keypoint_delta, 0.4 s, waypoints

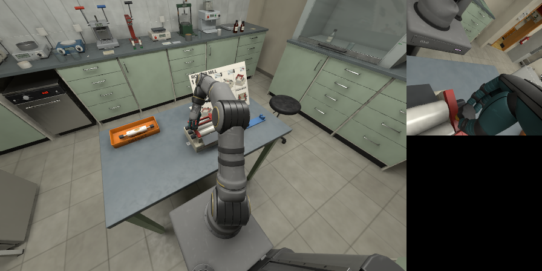R -40 498 484, -2 100 1, -48 0 -88, 20, tips 13 22 104, 17 55 105, 3 53 105. Base. Head -29 50. Camera 642, 0 76 65, 100 0 0

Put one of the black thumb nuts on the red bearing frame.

R499501501501501480500501518t501513496i500491498m500497499 B500500500 E500500
